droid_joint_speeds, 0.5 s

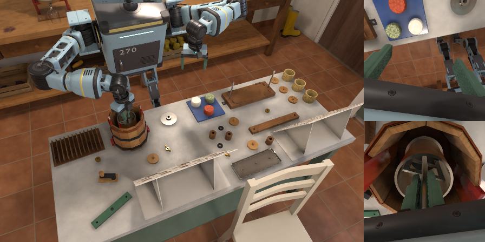R joints 113 40 -96 110 90 -85 35, 452 -167 169, 0 0 -100, -57 82 0, 12. L joints 142 53 -104 127 -68 89 46, 367 221 298, 0 0 -100, -42 -91 0, 100. Torso joints 456. Base. Camera 1262 -232 1094, -58 26 -78, 38 93 3

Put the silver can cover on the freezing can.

[0.00, 0.00, 0.00, 0.00, 0.00, 0.00, 0.00, 0.77, 0.00, 0.00, 0.00, 0.00, 0.00, 0.00, 0.00, 0.09, 0.000, 0.000, 0.000, 0.000]
